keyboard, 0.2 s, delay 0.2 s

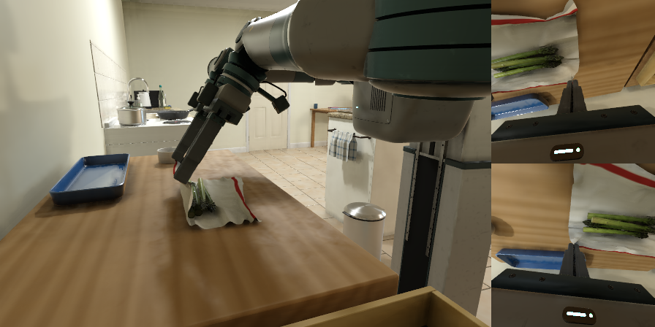R -173 155 714, -53 83 -17, 24 -4 -97, 2. L -112 140 487, -53 83 -17, 24 -4 -97, 2. Base. Camera 235, 0 24 97, 100 2 0

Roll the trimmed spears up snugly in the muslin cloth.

R> d9 f2 w3 l1 L> d11 f3 w3 l2
